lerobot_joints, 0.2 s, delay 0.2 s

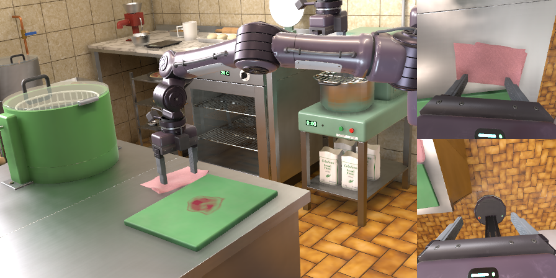R joints 162 4 -124 107 -37 61 -159, 375 31 1151, 0 0 -100, 0 -100 0, 110. L joints 102 36 -125 52 -74 24 97, 609 392 908, -1 0 -100, -17 -99 0, 85. Torso joints 711. Camera -353 1247 1443, 66 -67 -33, -73 -68 -9
{"right_j1.pos": 161.9, "right_j2.pos": 3.8, "right_j3.pos": -124.3, "right_j4.pos": 106.9, "right_j5.pos": -36.8, "right_j6.pos": 60.6, "right_j7.pos": -159.1, "right_grip.pos": 100, "left_j1.pos": 102.1, "left_j2.pos": 36.0, "left_j3.pos": -124.8, "left_j4.pos": 51.9, "left_j5.pos": -73.9, "left_j6.pos": 24.2, "left_j7.pos": 96.6, "left_grip.pos": 77, "t1.pos": 710.7}

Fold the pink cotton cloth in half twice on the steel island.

{"right_j1.pos": 161.8, "right_j2.pos": 3.6, "right_j3.pos": -124.4, "right_j4.pos": 106.7, "right_j5.pos": -36.8, "right_j6.pos": 60.6, "right_j7.pos": -159.2, "right_grip.pos": 100, "left_j1.pos": 99.6, "left_j2.pos": 35.7, "left_j3.pos": -124.4, "left_j4.pos": 51.1, "left_j5.pos": -71.7, "left_j6.pos": 23.2, "left_j7.pos": 96.6, "left_grip.pos": 51, "t1.pos": 710.6}
